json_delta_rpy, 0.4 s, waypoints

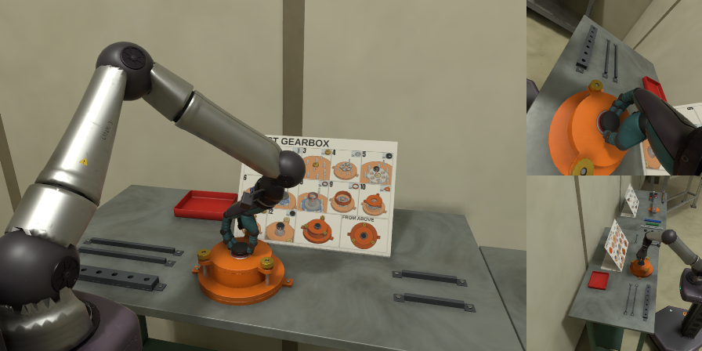R 478 -138 87, 0 0 -100, 29 96 0, 35, tips 15 21 124, 23 72 126, 6 71 125, -10 43 56, -22 42 51. Base. Camera -298 -445 586, 89 29 -36, 30 -95 -1

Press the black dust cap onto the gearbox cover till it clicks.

{"arm": {"position": {"x": 0.0, "y": 0.1, "z": -6.3}, "rotation": {"roll": 0.4, "pitch": 0.2, "yaw": -0.4}, "grip": 0.22, "thumb": {"thumb_x": 3.1, "thumb_y": 36.1, "thumb_z": -12.9}, "index": {"index_x": -1.6, "index_y": -20.9, "index_z": -5.0}, "middle": {"middle_x": -0.3, "middle_y": -17.2, "middle_z": -6.2}, "ring": {"ring_x": -0.1, "ring_y": 0.1, "ring_z": 0.2}, "little": {"little_x": 0.4, "little_y": 0.0, "little_z": -0.1}}, "base": {"forward": -0.1, "left": 0.2, "turn_left": 0.0}}
